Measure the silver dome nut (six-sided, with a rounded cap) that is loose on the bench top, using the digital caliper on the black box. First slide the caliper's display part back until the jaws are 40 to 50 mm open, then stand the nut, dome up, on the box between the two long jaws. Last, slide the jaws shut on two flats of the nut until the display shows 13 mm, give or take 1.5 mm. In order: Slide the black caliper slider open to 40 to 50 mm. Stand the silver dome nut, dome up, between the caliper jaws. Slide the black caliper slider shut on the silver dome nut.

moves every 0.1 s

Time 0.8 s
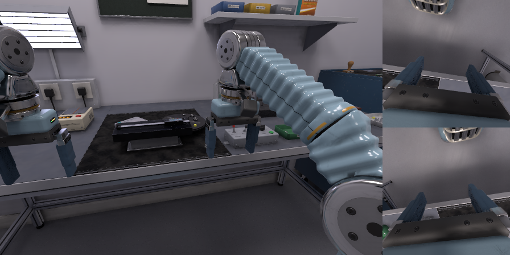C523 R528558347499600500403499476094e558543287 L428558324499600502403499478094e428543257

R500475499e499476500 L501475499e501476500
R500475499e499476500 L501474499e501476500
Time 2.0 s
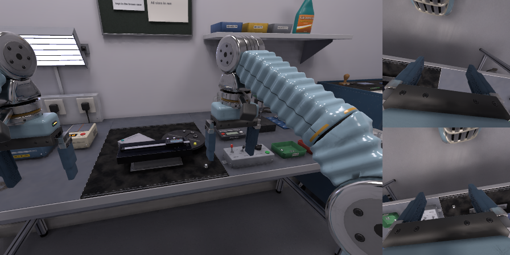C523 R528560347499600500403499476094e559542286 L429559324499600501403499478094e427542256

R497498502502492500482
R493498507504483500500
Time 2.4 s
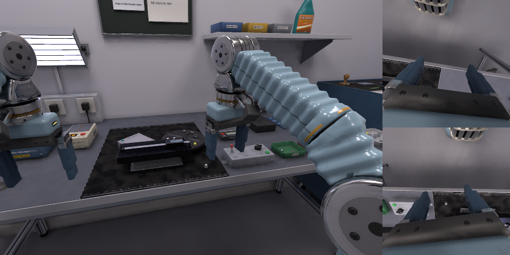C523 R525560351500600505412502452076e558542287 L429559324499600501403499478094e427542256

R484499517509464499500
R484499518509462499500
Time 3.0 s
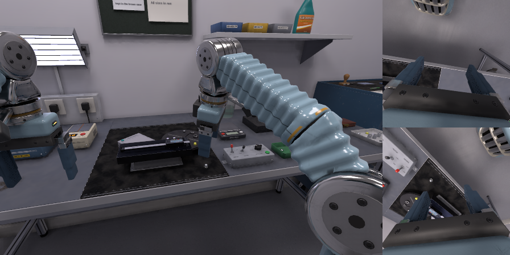C523 R514560362496598522473520406076e555543290 L429559324499600501403499478094e428542255

R485498516511463493500
R484498516510463492500
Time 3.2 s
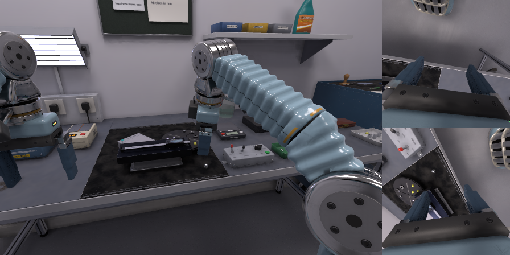C523 R511560365494596528499528404076e555543291 L429559324499600501403499478094e428542256

R484498517511463491500
R483498517511464490500
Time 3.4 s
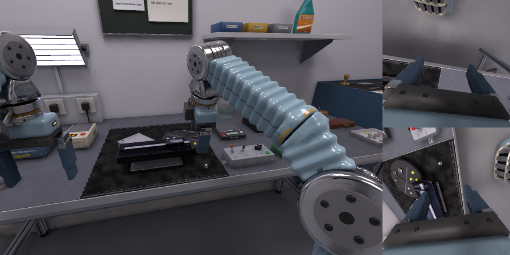C523 R508560368493594533525534409076e554544292 L429559324499600501403499478094e428542255

R484498516512465488500
R483498516512466487500
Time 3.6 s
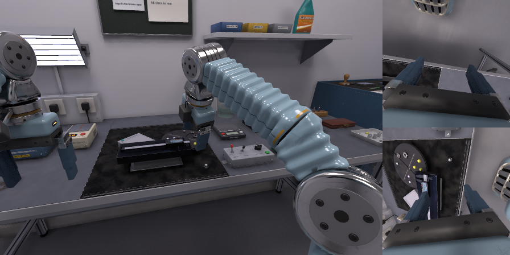C523 R504560372492592538549537421076e553544293 L429559324499600501403499478094e428542255

R483497517512465487500
R484496518512465486500
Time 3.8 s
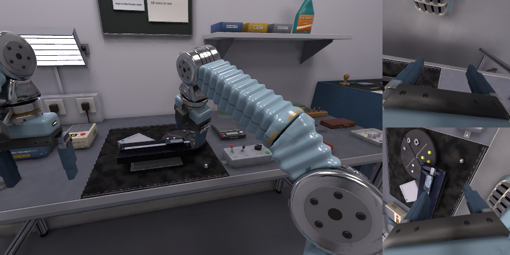C523 R501559375491589544570537439076e552544294 L429559324499600501403499478094e428542255

R484497517512466485500
R484498516513467484500
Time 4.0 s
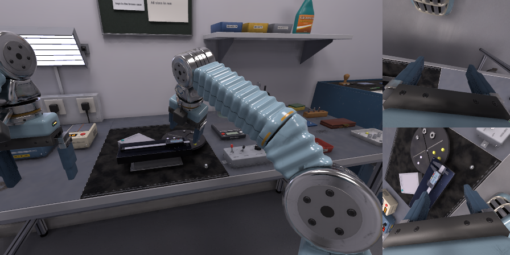C523 R498559378490588547582534455076e550545296 L429559324499600501403499478094e428542255

R485498516514468482500
R485497516514469481500
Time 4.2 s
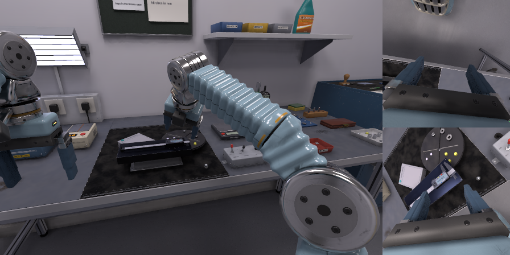C523 R495559382489583554596524484076e550545297 L429559324499600501403499478094e428542255

R485497515513470482500
R486497514512472484500
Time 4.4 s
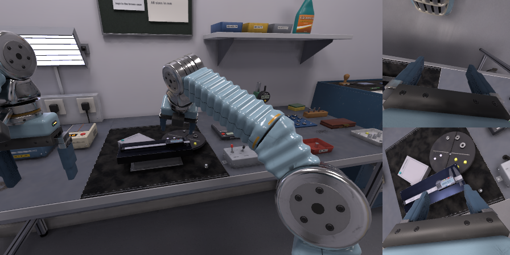C523 R492559385487580559599512506076e548546298 L429559324499600501403499478094e428542255

R489497511509478487500
R492497507507485491500
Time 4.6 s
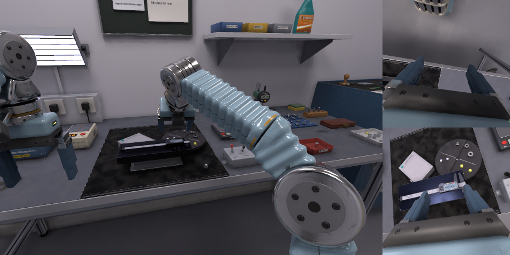C523 R490559388486578561598502520076e548547299 L429559324499600501403499478094e428542255

R496498503504492495500
R499498500
